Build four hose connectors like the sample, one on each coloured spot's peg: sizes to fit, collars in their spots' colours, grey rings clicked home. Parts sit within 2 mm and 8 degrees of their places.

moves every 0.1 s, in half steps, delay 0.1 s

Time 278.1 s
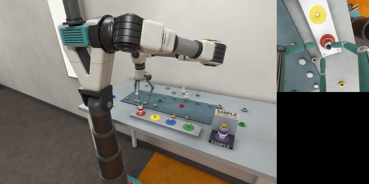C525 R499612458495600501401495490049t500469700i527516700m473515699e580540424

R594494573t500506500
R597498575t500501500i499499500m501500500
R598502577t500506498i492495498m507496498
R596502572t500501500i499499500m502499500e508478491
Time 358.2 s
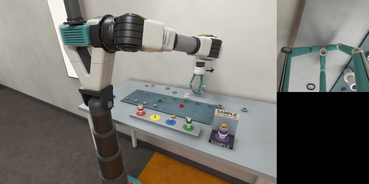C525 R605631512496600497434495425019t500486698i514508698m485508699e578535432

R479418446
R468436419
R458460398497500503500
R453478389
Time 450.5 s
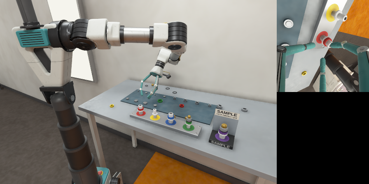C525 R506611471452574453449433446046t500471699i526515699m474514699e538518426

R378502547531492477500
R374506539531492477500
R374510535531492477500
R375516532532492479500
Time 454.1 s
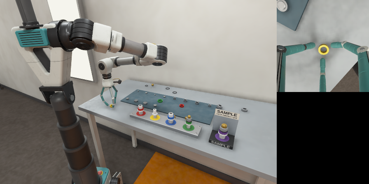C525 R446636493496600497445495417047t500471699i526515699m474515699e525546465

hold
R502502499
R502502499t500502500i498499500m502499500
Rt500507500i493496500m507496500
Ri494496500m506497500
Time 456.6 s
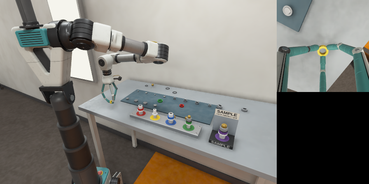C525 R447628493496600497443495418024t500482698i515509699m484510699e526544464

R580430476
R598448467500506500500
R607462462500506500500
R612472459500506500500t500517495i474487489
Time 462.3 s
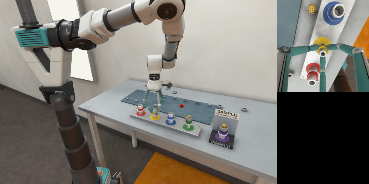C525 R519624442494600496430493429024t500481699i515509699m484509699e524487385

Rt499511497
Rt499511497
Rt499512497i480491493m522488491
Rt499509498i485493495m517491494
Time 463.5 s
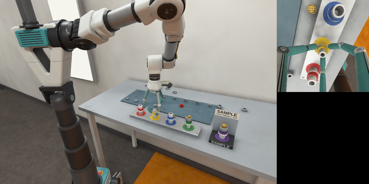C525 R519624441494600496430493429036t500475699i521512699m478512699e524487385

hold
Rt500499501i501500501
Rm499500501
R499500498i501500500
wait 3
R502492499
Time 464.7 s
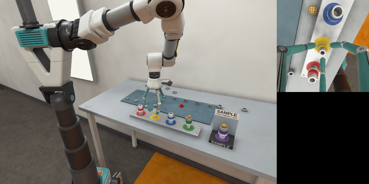C525 R519621442494600496430493429044t500472700i525514699m475514700e523486384

R497430545502506499500
R496446574500508500500
R496466599500510500500t500503500i498499501m503499500
R495484616500510500500t500504499i497498500m504498499
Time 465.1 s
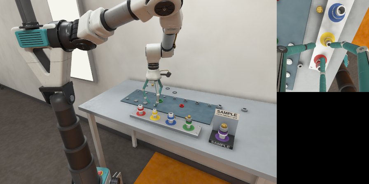C525 R518610449494600496427493432044t500472700i525514699m475514700e521484382

R496492622500512500500t500510497i488494497m513493496
R497496624500514500500t500502499i497499499m503498499
R496498622502514499500t500498501i502501501m497502501
R496498622502516499500
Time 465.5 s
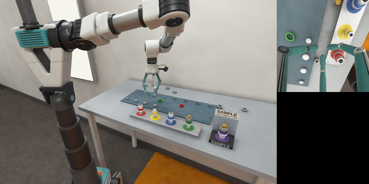C525 R518609468494600496423493437028t500478698i518511698m483510698e530493394

R496498622502516499500t500498501m497502501
R497498624502516499500
R496500624502516499500
R495504623502516499500
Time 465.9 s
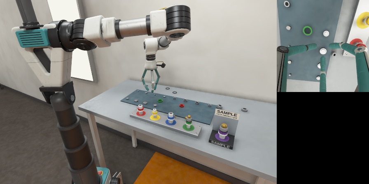C525 R517609488494600497418493444037t500475700i522512700m479513699e536504410

R492508622502518499500
R490512623502518499500
R487516622502518499500e495562616
R487520622502518499500e489556617
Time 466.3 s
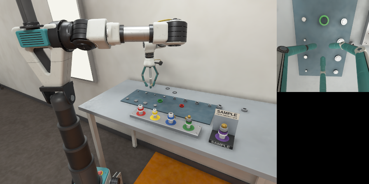C525 R515610508493600498413493452037t500475700i522512700m478513699e538516427

R487520622501518497500e483550618
R487522622501516497500
R487522622501516497500
R487522620502516499500
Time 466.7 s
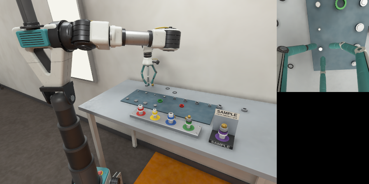C525 R513613528494600498408494461037t500475700i522512700m478513699e536525446

R489520621502516499500
R489522621502516499500
R488524624504516498500
R490524623504514498500
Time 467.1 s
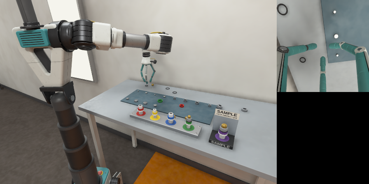C525 R511617548494600499405494469037t500475700i522512700m478513699e530531464

R490524618504514498500
R492532606502512499500
R493540594501512497500
R497546572501510497500
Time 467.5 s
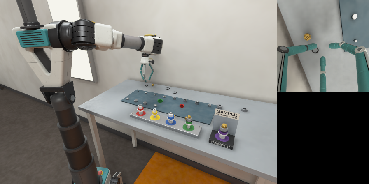C525 R509622567494600500403494476037t500475700i522512700m478513699e520535482

R500548552503510496500
R502540530504506498500
R502528517
R503516505
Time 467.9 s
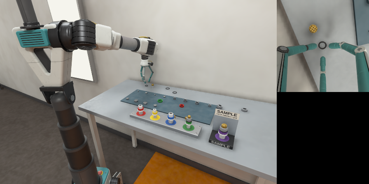C525 R508629576495600500402495481037t500475700i522512700m478513699e511538492

R501508502
hold
hold
hold
hold
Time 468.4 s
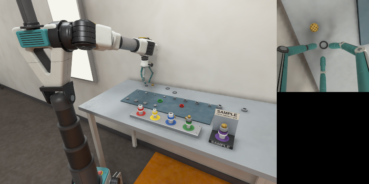C525 R508630577495600501402495481037t500475700i522512700m478513699e509539493

hold
R502498495
hold
hold
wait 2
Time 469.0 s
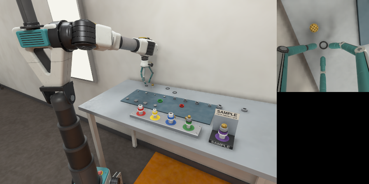C525 R508630577495600501402495481037t500475700i522512700m478513699e510539493

R503504496
R502508495
R503516492
R502522490
R503526492
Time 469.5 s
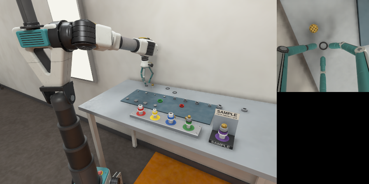C525 R508631576495600501402495481037t500475700i522512700m478513699e510540492

R502528495
R501524497
R499518498
hold
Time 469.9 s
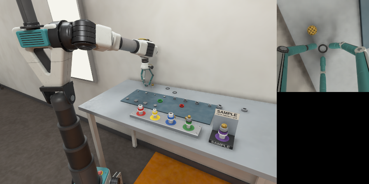C525 R508635576495600501402495481037t500475700i522512700m478513699e509542492

hold
hold
Rt500504500i496498500m504498500
Rt500507498i491495497m509495497
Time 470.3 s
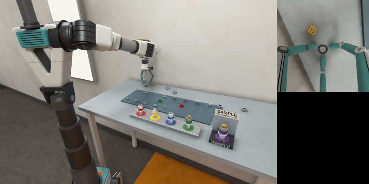C525 R508637576495600501402495481037t500475700i522512700m479513699e509542493

Rt500502500i498499500m501499500
Rt500504499i495497499m504497499
Rt500511497i487493496m512493496
Rt500502500i497498500m502499500
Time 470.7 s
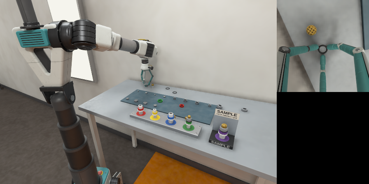C525 R508637576495600501402495481022t500482698i515508698m485509698e509542493

Rt500495502i506504502m495503502
Rt500493502i508505502m493504503
Ri505503501m496502501
Rt500497501
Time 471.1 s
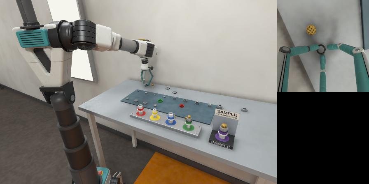C525 R508637576495600501402495481028t500480699i518510699m482510700e509542493

hold
Rt500501500
hold
hold
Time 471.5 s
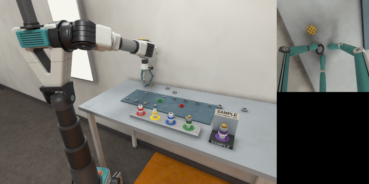C525 R508637576495600501402495481029t500478700i518511699m482510699e509542493

hold
R501498497t500501500
R501494497
R501490497
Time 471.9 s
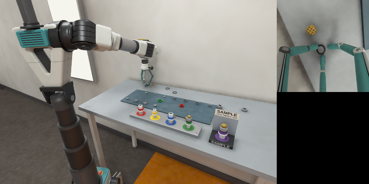C525 R508637576495600501402495481029t500479700i518511699m482510699e509542493

R501486497
R501484497499500503500
R499482498
R496484497498500505500
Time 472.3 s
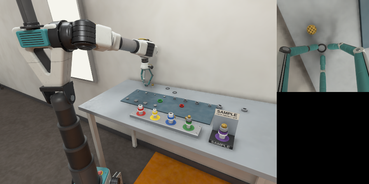C525 R508635576494600501402495481028t500480700i518511699m482510699e509541492

R491488496499500507500
R488492495499500507500
R488496495499500507500
R490498494499500507500
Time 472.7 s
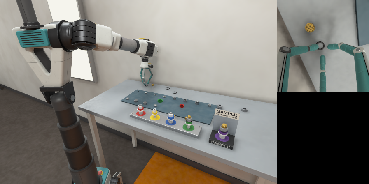C525 R506633575491600500402491481028t500480700i518511699m482510699e509541492

R493500495
hold
R498500496499500503500
R501500497
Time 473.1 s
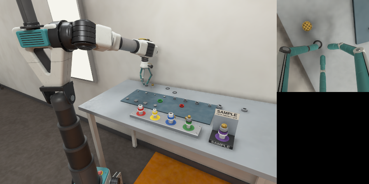C525 R505633575488599500402489481028t500480700i518511699m482510699e509541492

hold
hold
hold
R501504497
R499506498
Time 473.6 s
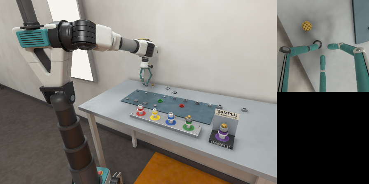C525 R505633575488599499403488481028t500480700i518511699m482510699e509541493

R498512496
R498514496
R498516496
R499516498
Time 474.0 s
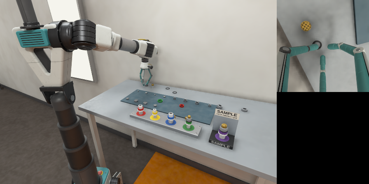C525 R504634575488599499403488481028t500480700i518511699m482510699e508542493

R499512498
R501510497
hold
hold
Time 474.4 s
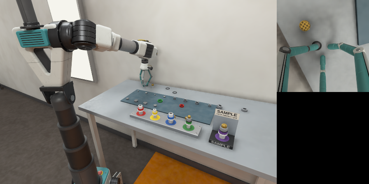C525 R504636575488599499403488481028t500480700i518511699m482510699e508543493

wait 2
R495500498
R488500499
R478500500
R468500499
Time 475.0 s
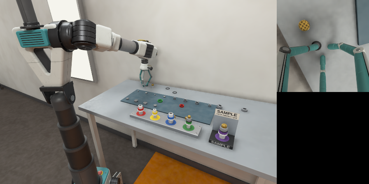C525 R503637575488599499403488481028t500480700i518511699m482510699e507543493

R454500499
R444500500
R431500502
R422500503
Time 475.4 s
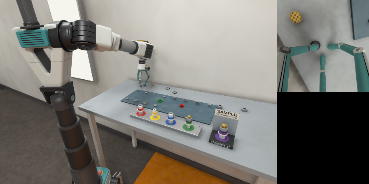C525 R497637576488599500403488481028t500480700i518511699m482510699e507544494

R417500501500500500500
R414498496
R417498485t500499499
R419498475
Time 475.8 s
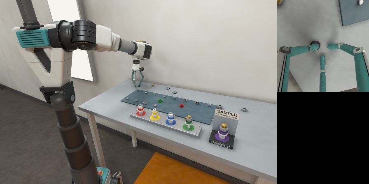C525 R484637576488599500402488481028t500480700i518511699m482510699e505545495

R423498466t500499500
R425500461t500500501
R430500453
R434502449t500501500
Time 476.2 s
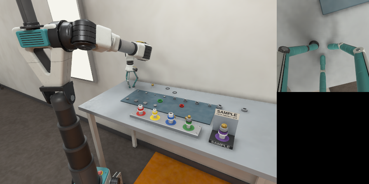C525 R471636572489599500402489481029t500479699i518511699m482510699e505546494

R438500442
R440498437
R440496434
R442498433
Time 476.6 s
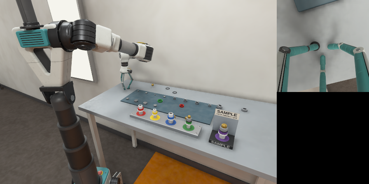C525 R460637564489599500402489481029t500480700i518511699m482510699e507547491

R443498435
R444500437
R441500436
R440502434
